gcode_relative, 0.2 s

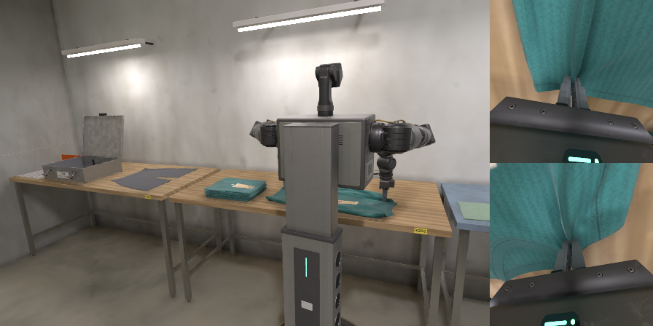R 584 -159 15, 0 0 -100, 100 2 0, 5. L 569 436 15, 0 0 -100, -100 -2 0, 5. Base. Camera -1199 -413 646, 82 53 -23, 54 -84 -6

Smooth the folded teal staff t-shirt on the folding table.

T1 G91 G1 X0.0 Y0.0 Z0.0 A0.0 B0.0 C0.0 S6.2
T2 G91 G1 X0.0 Y0.0 Z0.0 A0.0 B0.2 C0.0 S6.4
